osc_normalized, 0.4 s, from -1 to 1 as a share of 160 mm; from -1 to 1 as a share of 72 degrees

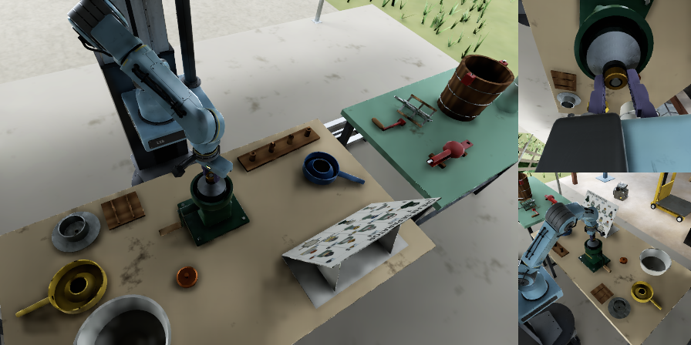R 527 5 238, 0 0 -100, 90 44 0, 29. Base. Camera 1032 -191 973, -48 36 -80, 50 86 9

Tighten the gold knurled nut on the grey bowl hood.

[0.007, 0.071, -0.001, 0.003, 0.000, -0.638, 0.59, 0.000, 0.000, 0.000]
